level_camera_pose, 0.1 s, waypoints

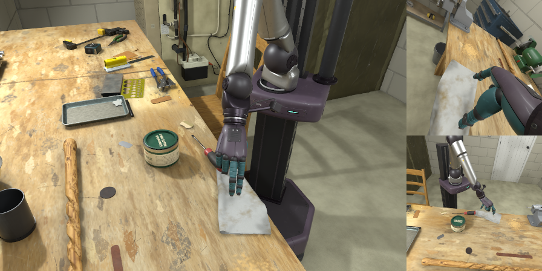R 91 569 622, -1 100 -7, -12 -7 -99, 96, tips 15 -12 123, 23 101 126, 6 106 125, -10 41 66, -22 39 60. Camera 1439, 0 57 82, 100 -1 0
R523642405499600493488493401096t500500500i500500500m500500500r500500500l500500500

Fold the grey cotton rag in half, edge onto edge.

R517648403500600499498499400096i500504498l501501500
